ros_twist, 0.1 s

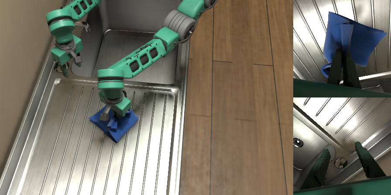R 488 -170 126, 9 -2 -100, 97 -24 9, 59. L 577 71 66, 0 0 -100, -26 -96 0, 7. Base. Camera 1040 411 1113, -47 -22 -85, -39 92 -2

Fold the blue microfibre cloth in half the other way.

right_twist: {linear: {x: 0.000, y: 0.000, z: 0.000}, angular: {x: 0.00, y: 0.00, z: 0.00}}
right_gripper: {position: 0.059}
left_twist: {linear: {x: -0.036, y: -0.119, z: -0.065}, angular: {x: 0.17, y: -0.04, z: 0.00}}
left_gripper: {position: 0.006}
cmd_vel: {linear: {x: 0.000, y: 0.000}, angular: {z: 0.00}}
